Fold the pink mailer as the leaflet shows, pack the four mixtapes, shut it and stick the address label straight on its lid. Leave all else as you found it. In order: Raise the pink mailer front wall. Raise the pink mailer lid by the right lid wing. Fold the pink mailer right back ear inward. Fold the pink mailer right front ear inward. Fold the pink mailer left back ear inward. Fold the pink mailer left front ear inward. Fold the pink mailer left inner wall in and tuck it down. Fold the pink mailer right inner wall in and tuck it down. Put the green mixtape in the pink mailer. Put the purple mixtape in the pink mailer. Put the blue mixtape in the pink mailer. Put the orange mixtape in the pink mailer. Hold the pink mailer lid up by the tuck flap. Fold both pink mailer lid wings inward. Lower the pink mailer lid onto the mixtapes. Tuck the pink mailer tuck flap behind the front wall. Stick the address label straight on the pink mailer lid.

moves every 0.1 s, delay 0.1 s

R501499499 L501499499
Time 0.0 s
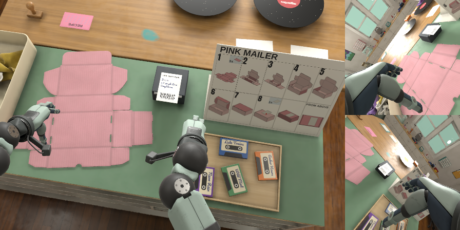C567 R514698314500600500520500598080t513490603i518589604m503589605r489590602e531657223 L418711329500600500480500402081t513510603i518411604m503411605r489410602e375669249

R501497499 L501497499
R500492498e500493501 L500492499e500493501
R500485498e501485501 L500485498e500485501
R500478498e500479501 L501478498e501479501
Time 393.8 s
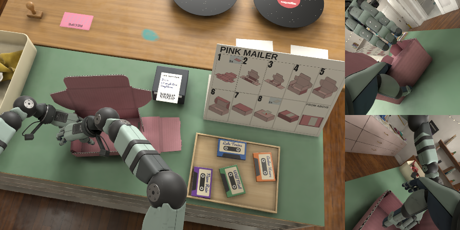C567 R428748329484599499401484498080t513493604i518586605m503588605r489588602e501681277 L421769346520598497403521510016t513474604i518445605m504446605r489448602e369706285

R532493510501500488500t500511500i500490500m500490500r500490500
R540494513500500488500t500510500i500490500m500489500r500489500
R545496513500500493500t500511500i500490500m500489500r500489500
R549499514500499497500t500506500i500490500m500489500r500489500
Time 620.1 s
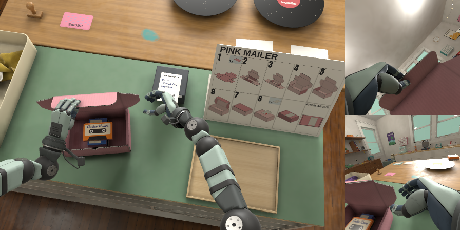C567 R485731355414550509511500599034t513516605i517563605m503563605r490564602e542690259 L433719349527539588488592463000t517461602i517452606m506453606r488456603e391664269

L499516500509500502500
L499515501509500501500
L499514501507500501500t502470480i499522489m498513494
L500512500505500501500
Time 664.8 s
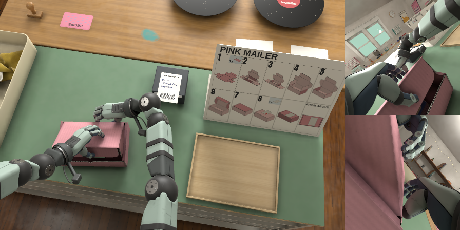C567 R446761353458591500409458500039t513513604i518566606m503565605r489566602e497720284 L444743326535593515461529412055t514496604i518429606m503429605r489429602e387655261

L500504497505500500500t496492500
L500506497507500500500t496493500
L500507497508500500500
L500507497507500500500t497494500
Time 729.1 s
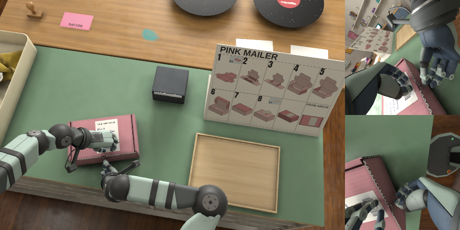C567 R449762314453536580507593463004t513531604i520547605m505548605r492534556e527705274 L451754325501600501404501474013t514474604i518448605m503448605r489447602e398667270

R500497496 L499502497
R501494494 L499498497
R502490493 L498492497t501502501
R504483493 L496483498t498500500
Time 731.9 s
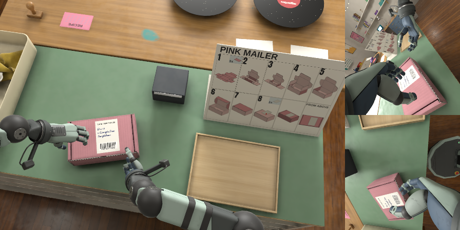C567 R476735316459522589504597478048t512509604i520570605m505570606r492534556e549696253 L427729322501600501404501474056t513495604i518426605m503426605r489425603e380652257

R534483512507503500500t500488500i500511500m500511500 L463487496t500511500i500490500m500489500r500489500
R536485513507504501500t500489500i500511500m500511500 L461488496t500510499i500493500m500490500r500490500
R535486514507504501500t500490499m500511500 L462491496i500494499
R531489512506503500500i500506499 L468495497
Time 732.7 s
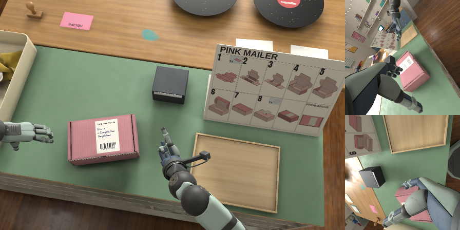C567 R499725325466507594502600493080t512490603i520589604m505590606r492534556e558700238 L403723321501600501404501474081t513511603i518411604m503411605r489410603e368651252

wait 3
L499500499
R498499498
hold
L499500499
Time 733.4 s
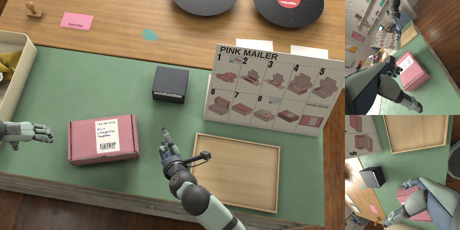C567 R499725325466507594502600493080t512490603i520589604m505590606r492534556e557700238 L403723321500600500404500474081t513511603i518411604m503411605r489410603e368651252

hold
hold
hold
hold
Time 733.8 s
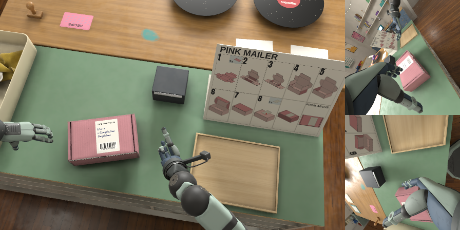C567 R499725325466507594502600493080t512490603i520589604m505590606r492534556e557700238 L403723321500600500404500474081t513511603i518411604m503411605r489410603e368651252

hold
hold
hold
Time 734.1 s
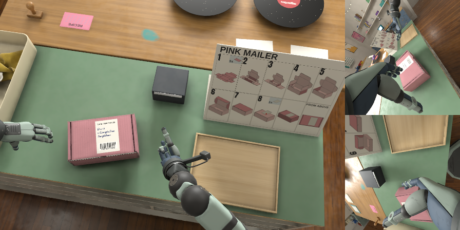C567 R499725325466507594502600493080t512490603i520589604m505590606r492534556e557700238 L403723321500600500404500474081t513511603i518411604m503411605r489410603e368651252

hold
hold
hold
hold
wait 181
done
